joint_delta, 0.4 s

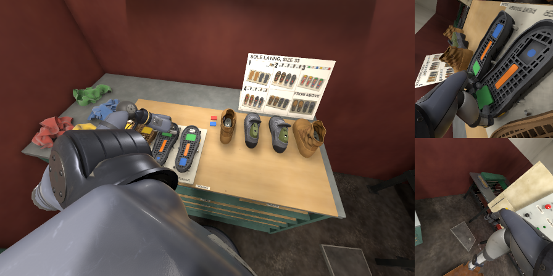R joints 69 91 -45 127 73 -91 58, 422 -421 364, 0 0 -100, 91 -42 0, 96, tips 15 -12 123, 21 106 124, 4 106 125, -13 107 122, -28 104 102. L joints -39 35 47 107 83 -69 -93, 302 520 54, 32 26 -91, -56 83 4, 26, tips 17 -19 106, 16 -75 108, 6 -44 65, -10 -42 58, -22 -41 52. Torso joints 800. Base. Head 45 53. Camera 102 52 642, 42 42 -80, 70 -71 0

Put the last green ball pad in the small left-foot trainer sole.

Rt500500500 L499497498507496502505485t500496499i501504499m500500500r500501501l500500500
